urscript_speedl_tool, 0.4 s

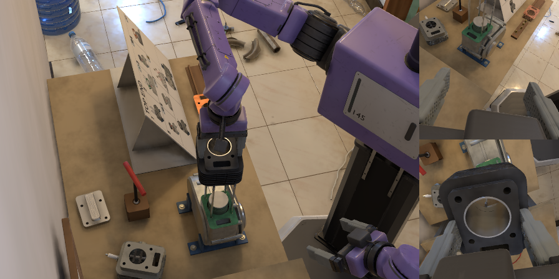R 77 1183 851, 0 100 0, 100 0 10, 74. L 312 1238 664, -53 59 61, 75 0 66, 94. Base. Camera 1592, 4 80 60, 100 -5 0

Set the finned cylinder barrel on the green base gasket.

speedl(in_tool([-0.004, 0.017, 0.052, 0.00, 0.00, -0.26]), a=5) # right
rq_move(83) # right
speedl(in_tool([0.000, 0.000, 0.000, 0.00, 0.00, 0.00]), a=5) # left
rq_move(0) # left
set_base([0.000, 0.000, 0.000])
